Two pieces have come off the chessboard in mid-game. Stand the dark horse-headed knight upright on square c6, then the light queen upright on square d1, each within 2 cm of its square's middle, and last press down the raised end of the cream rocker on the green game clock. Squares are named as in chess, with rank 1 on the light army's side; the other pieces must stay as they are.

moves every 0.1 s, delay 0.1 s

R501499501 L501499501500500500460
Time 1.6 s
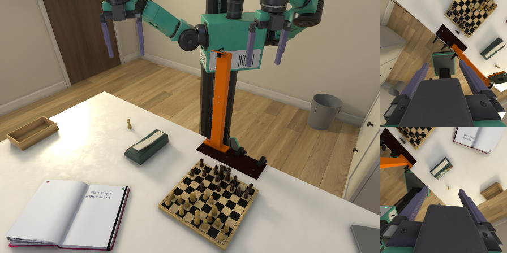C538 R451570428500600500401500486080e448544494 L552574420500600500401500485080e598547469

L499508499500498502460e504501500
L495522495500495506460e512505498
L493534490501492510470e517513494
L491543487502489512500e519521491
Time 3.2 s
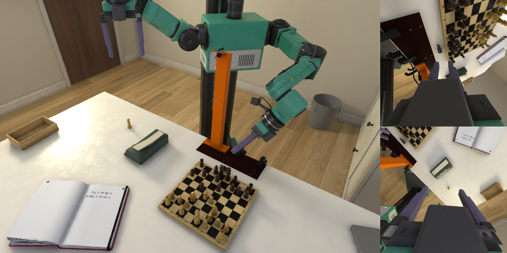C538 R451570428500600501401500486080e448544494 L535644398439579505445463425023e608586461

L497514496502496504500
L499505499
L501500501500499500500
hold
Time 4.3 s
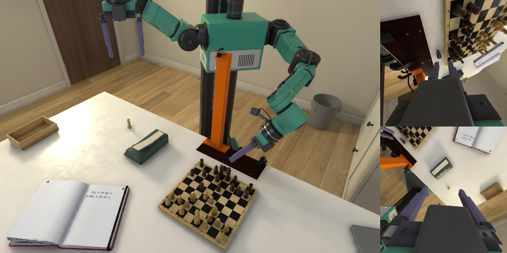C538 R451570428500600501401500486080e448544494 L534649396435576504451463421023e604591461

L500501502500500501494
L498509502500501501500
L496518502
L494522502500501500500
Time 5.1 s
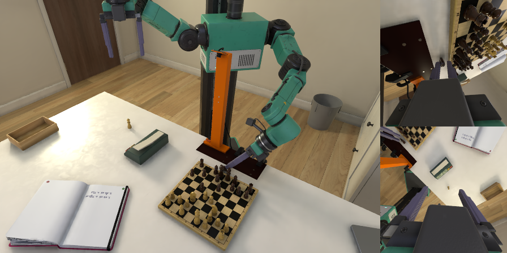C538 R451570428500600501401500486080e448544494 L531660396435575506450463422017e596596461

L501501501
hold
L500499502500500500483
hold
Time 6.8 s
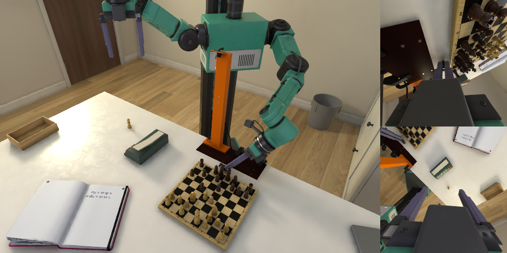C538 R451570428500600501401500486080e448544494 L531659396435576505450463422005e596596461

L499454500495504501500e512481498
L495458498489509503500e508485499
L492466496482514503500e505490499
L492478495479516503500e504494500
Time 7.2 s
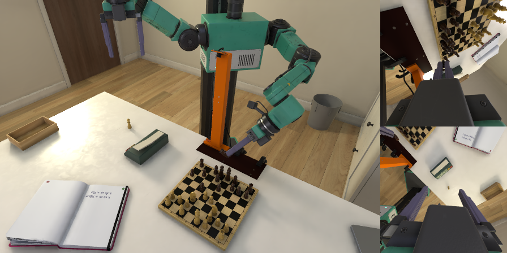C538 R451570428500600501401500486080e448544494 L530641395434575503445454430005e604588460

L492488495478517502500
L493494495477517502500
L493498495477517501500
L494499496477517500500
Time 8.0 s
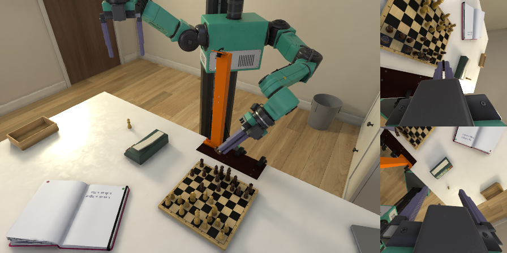C538 R451570428500600501401500486080e448544494 L523635390429569489430429507005e605590460

L494498496477516498500
L494499495476515498500e499501500
L493498495476515498500e498501500
L492497494476515498500
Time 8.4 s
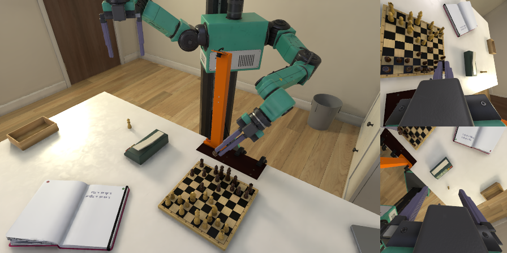C538 R451570428500600501401500486080e448544494 L519634388427566483435441548005e605592461

L491498494475514498500
L490498493474513498500
L488499492474512497500
L487503491474511498500
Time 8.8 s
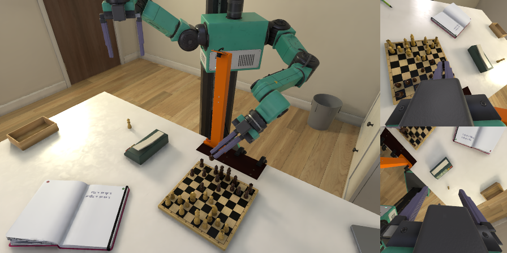C538 R451570428500600501401500486080e448544494 L515634385424561475448468579005e603594461

L487509491476509498500
L491520494483505499500
L496530497491501500500
L499527499
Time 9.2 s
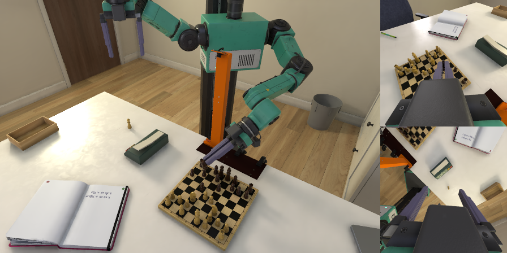C538 R451570428500600501401500486080e448544494 L510637381422554468459496591005e599599462

L501518500
L501509502500500500500
hold
hold
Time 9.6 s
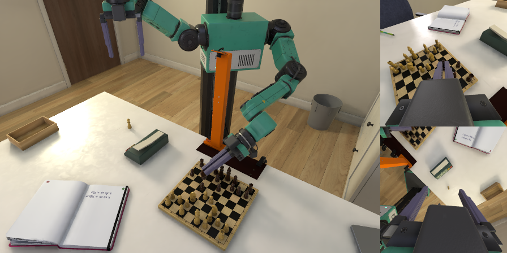C538 R451570428500600501401500486080e448544494 L509648380422552465460500591005e596604464

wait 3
L501498501
hold
hold
L500499501
hold
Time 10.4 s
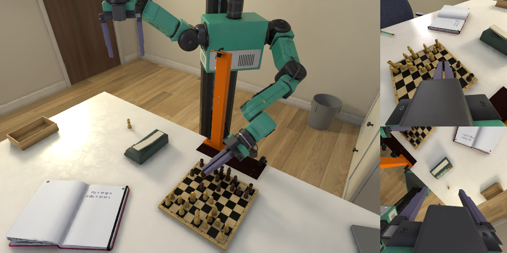C538 R451570428500600501401500486080e448544494 L509648380422552465460500591005e596604463

L501500501
L501506501
L500513501500501500500
L500513501
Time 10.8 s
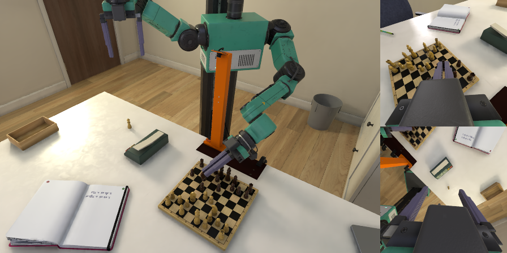C538 R451570428500600501401500486080e448544494 L509650380422552466460500592005e594604464

L501510502
L501505502
L501500502500500500514
L501500502501500499508
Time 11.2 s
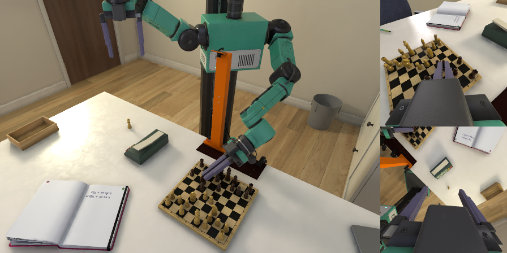C538 R451570428500600500401500486080e448544494 L509654380421552466460500592005e591605464

hold
hold
hold
hold
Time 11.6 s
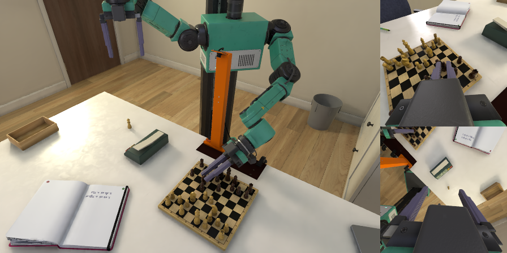C538 R451570428500600501401500486080e448544494 L509654380422553466460500592013e591605464

hold
hold
R496512507499495498460e491509509 L501487501e507494497
R492526514497489495460e482520520 L501473502499500500527e515489495
R489534520496485493460e478529526 L503466505
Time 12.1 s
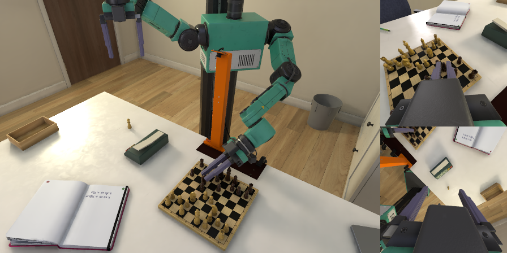C538 R450572429501600500401501483080e447545496 L509652380422553466460500592013e592604464

R489538521496483493466e481531527 L507463508
R491540520495481493500e490519533 L514465512
R490542521495481493500e498507537 L522469517
R489543523494481494500e502506537 L526474521
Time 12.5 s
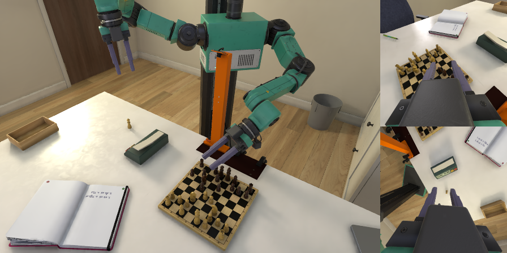C538 R445589437513599494410510458034e439557510 L512637382422553466460501592040e604599462

R487545524493480494500e503508533 L526479522
R485547525492480493500e502513529 L521485519
R485548524491481493500e502515525 L515490514
R486548523491481494500 L509494508
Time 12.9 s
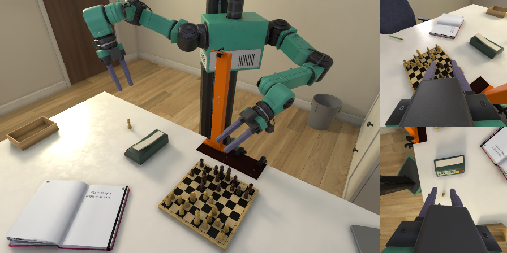C538 R440609446527596489428512432034e440561525 L523628391422553465460501592040e620595466

R487547524490481495500
R487544523490483495500
R488539520491485496500
R491531517492488497500
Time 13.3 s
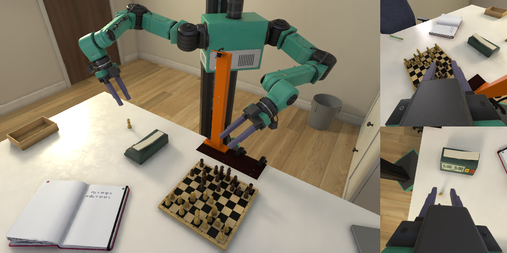C538 R433631456540590484450506414034e441567533 L525627392422553466460501592040e623595467

R494523513494492498500
R496514508497495499500
R499505504
hold
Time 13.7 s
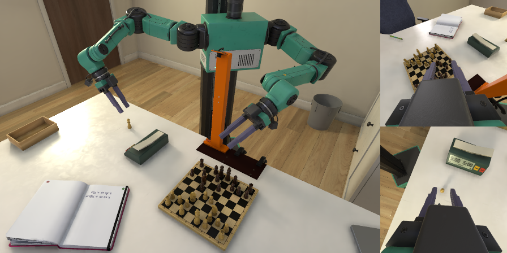C538 R430642462546587481463500407034e441570534 L525627392422553466460500592040e623595467

hold
hold
R500499501
hold
hold
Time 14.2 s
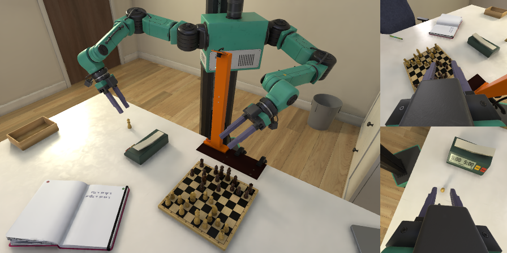C538 R430642462546587482463500407034e441570534 L525627392422553466460500592040e623595467

hold
hold
R501498501
R502498502
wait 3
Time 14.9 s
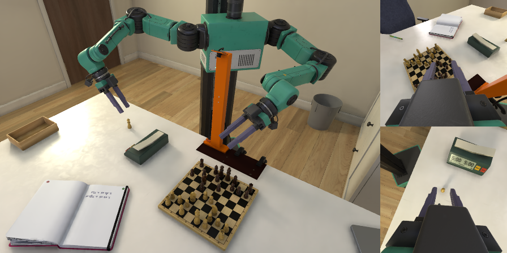C538 R430642462546587482463500407034e441570534 L525627392422553466460500592040e623595467

R502510501499500499500
R503520501
R504524500
R505523500
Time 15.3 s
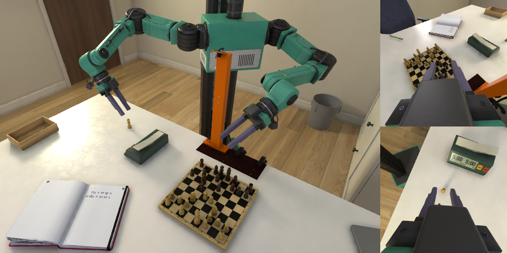C538 R431646462547586481463500407034e441571533 L525627392422553466460500592040e623595467

R505518500
R503512500
R502506500
hold
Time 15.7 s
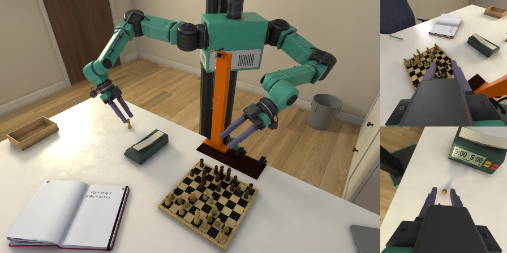C538 R433655462547586481463500407034e440573531 L525627392422553466460500592040e623595467

hold
R500499501500499500466
hold
hold
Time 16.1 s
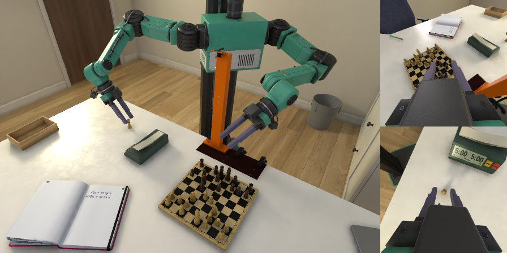C538 R433655462547586481463500407034e439573531 L525627392422553466460500592040e623595467

hold
hold
hold
R501485501
R501470501
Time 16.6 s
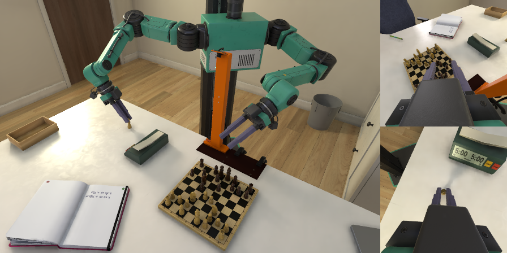C538 R433655461547586482464500407012e439573531 L525627392422553466460500592040e623595467

R504460497500501500500
R507456491500502500500
R514461480500503500500
R520471469500505500500
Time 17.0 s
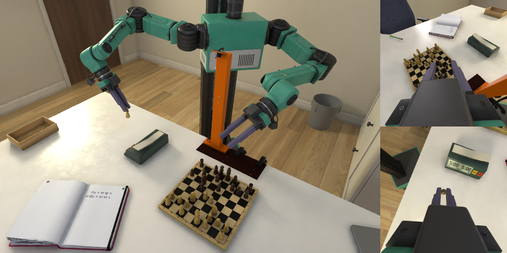C538 R434638458545587480461499408012e441570534 L525627392422553466460500592040e623595467

R525483460500506500500
R527493456500507500500
R528497454500508500500
R528498454499508500500
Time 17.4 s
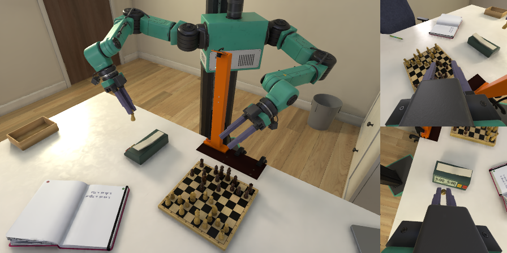C538 R445632440543587478453501412012e438569527 L525627392422553466460500592040e623595467

R528499455499508501500
R528499455499508501500
R528499454499508500500
R527499454499508500500
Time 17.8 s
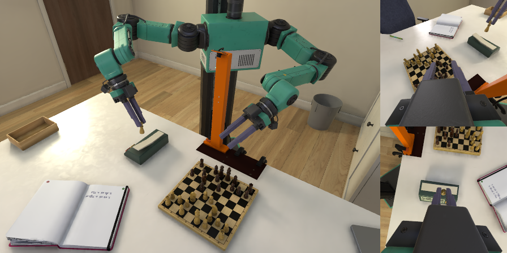C538 R456632420540588473443500418012e435572512 L525627392422553466460500592040e623595467

R527499454499508500500
R528499454499509500500
R528499454498509501500
R528499454498508501500
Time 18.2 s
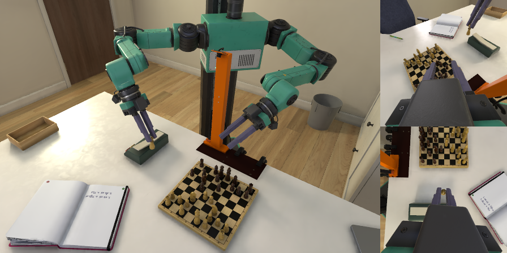C538 R468632399536588469434501425012e436579494 L525627392422553466460500592040e623595467

R528499454498508500500
R527498454498508500500e523514458
R527498454499508500500e528509459
R527498454498508500500
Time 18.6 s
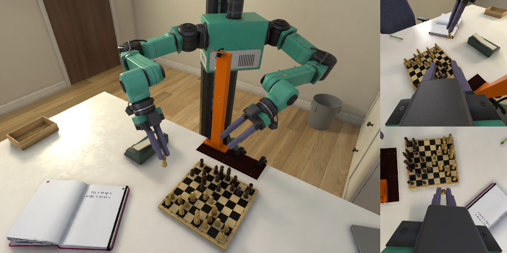C538 R480632378533587464426501433012e444587475 L525627392422553466460500592040e623595467

R527499454498508501500
R527500455498508501500
R526505457498508500500
R522511461498507500500
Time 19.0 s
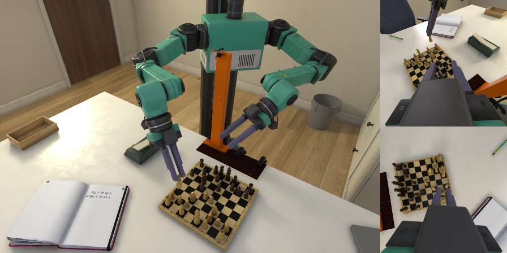C538 R492632358529587460419501442012e460589457 L525627392422553466460500592040e623595467

R514521474498505501500
R507529488
R501526496498501501500
R499518500
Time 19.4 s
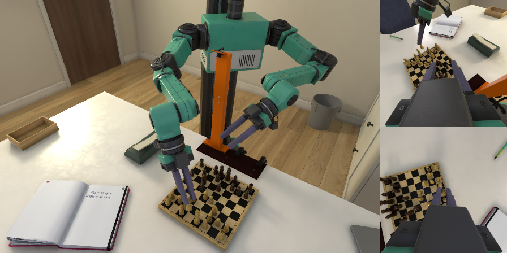C538 R497643348527586458415500447012e477590449 L525627392422553466460500592040e623595467

R499508502 L500499502
R500502503
hold
hold
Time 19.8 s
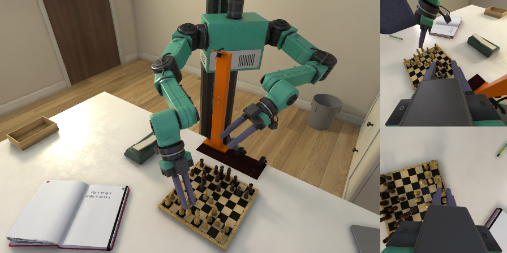C538 R497646348526586457415499447012e478592449 L525627392422553466460500592040e623595467

hold
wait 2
R500498503
hold
hold
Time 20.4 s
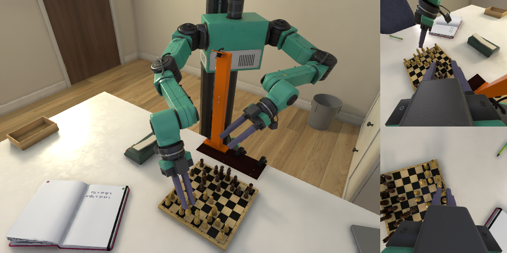C538 R497646348526586457415499447012e478592449 L525627392422553466460500592040e623595467

hold
R502506504
R503513504500500499500
R502513503
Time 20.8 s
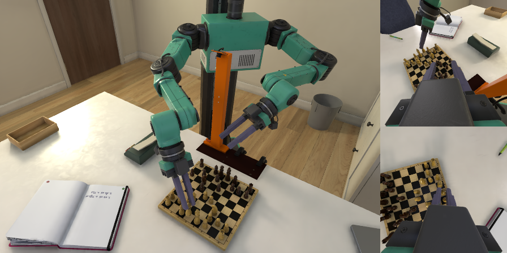C538 R497648348527586457415499447012e477593449 L525627392422553466460500592040e623595467

R501509503
hold
R501500502500500500514
R501499502500500500508
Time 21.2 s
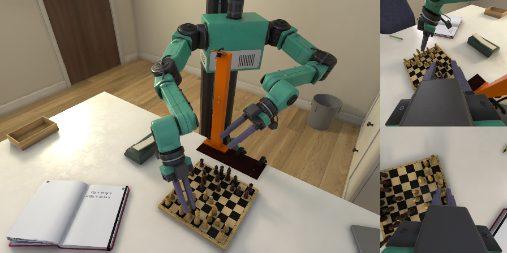C538 R497652349527586457415500447012e478595449 L525627392422553466460500592040e623595467

hold
hold
hold
hold
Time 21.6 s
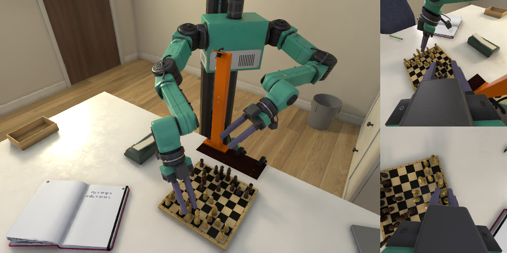C538 R497652348527586457415500447020e478595449 L525627392422553466460500592040e623595467

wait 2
R500485503
R499470504501500501480
R492464513503501502500e484485502
R485466524506503502500
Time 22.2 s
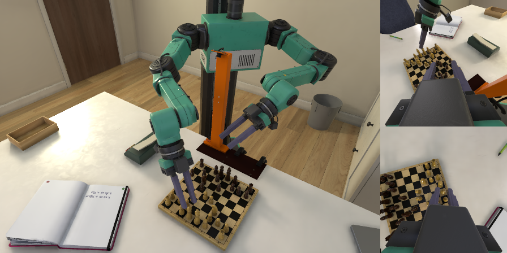C538 R497644349527587458415500447005e476593449 L525627392422553466460500592040e623595467

R477478534508505502500
R471490541510506502500
R468497545511507503500
R469499545511507503500
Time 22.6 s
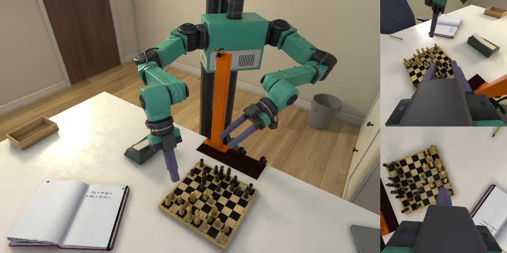C538 R486636364520592467411503455000e462589456 L525627392422553466460500592040e623595467

R469499545511507503500
R469499546512508503500
R469499546511508504500
R469499545511508504500
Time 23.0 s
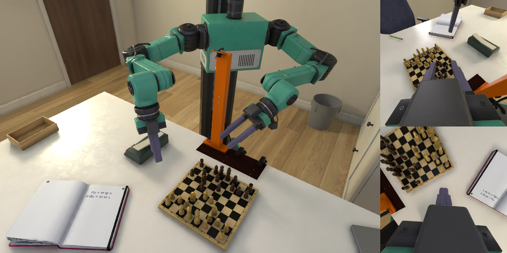C538 R472636384512597479406504466000e450588467 L525627392422553466460500592040e623595467

R468499545511508504500
R469499544510508504500
R473499541509508504500
R476499535508507504500
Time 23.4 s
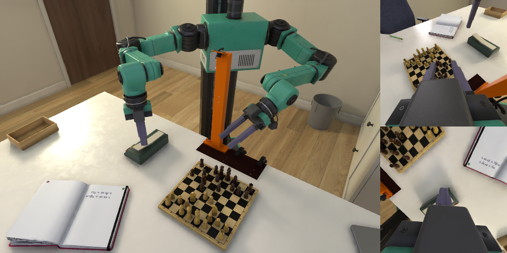C538 R458635402504600492402502479000e441585479 L525627392422553466460500592040e623595467

R482499527507505503500
R488499519505503502500
R494499510
hold
